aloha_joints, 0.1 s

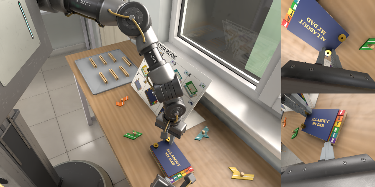R joints 55 30 -91 66 -34 17 -115, 543 -133 22, 6 69 -72, 83 -43 -35, 0. L joints 83 -13 -148 57 -36 20 -132, 562 32 45, 0 0 -100, -81 59 0, 19. Torso joints 836. Base. Camera 454 -448 730, -1 75 -67, 100 1 0
[1.451, -0.232, -2.580, 1.001, -0.629, 0.354, -2.297, 0.18, 0.954, 0.527, -1.596, 1.152, -0.593, 0.298, -2.004, 0.00, 0.836, 0.000, 0.000, 0.000]

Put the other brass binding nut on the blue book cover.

[1.437, -0.219, -2.533, 0.986, -0.676, 0.337, -2.238, 0.09, 0.955, 0.527, -1.595, 1.154, -0.594, 0.297, -2.003, 0.00, 0.835, 0.000, 0.000, -0.001]
